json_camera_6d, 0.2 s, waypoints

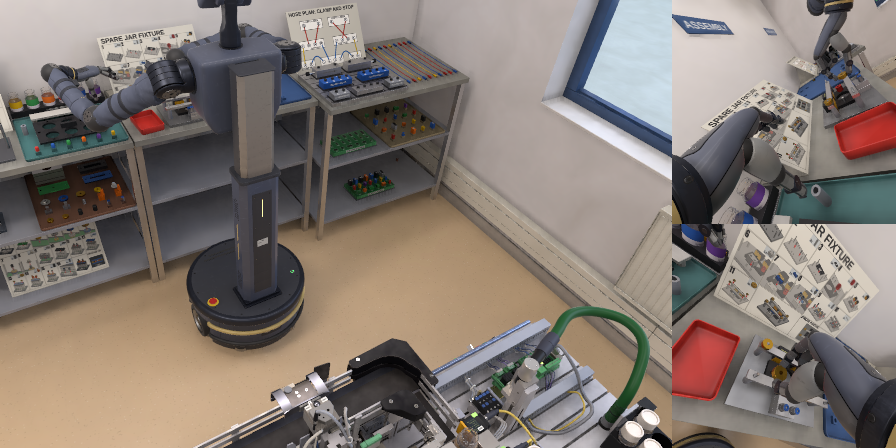R -677 -544 2257, -7 75 65, -40 -62 67, 11, tips 15 29 124, 15 65 125, 7 45 63, -10 43 56, -22 42 51. L -939 -555 2217, 26 42 87, -60 78 -20, 96, tips 15 12 123, 21 -106 124, 4 -106 125, -13 -107 122, -28 -104 102. Base. Camera 1247, 8 -75 -65
{"right": {"position": [-0.677, -0.544, 2.257], "rotation": [-0.912, 0.217, -0.348, -0.404, -0.622, 0.671], "gripper": 0.011, "thumb": [0.015, 0.029, 0.124], "index": [0.015, 0.065, 0.125], "middle": [0.007, 0.045, 0.063], "ring": [-0.010, 0.043, 0.056], "little": [-0.022, 0.042, 0.051]}, "left": {"position": [-0.939, -0.555, 2.217], "rotation": [0.758, 0.472, -0.450, -0.600, 0.775, -0.198], "gripper": 0.096, "thumb": [0.015, 0.012, 0.123], "index": [0.021, -0.106, 0.124], "middle": [0.004, -0.106, 0.125], "ring": [-0.013, -0.107, 0.122], "little": [-0.028, -0.104, 0.102]}, "base": [0.000, 0.000, 0.000]}

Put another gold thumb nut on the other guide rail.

{"right": {"position": [-0.692, -0.528, 2.252], "rotation": [-0.911, 0.215, -0.351, -0.405, -0.623, 0.669], "gripper": 0.000, "thumb": [0.016, 0.038, 0.122], "index": [0.016, 0.057, 0.123], "middle": [0.007, 0.045, 0.063], "ring": [-0.011, 0.043, 0.056], "little": [-0.021, 0.042, 0.051]}, "left": {"position": [-0.938, -0.555, 2.217], "rotation": [0.758, 0.471, -0.451, -0.600, 0.776, -0.197], "gripper": 0.096, "thumb": [0.015, 0.012, 0.123], "index": [0.021, -0.106, 0.124], "middle": [0.004, -0.106, 0.125], "ring": [-0.013, -0.107, 0.122], "little": [-0.028, -0.104, 0.102]}, "base": [0.000, 0.000, 0.000]}
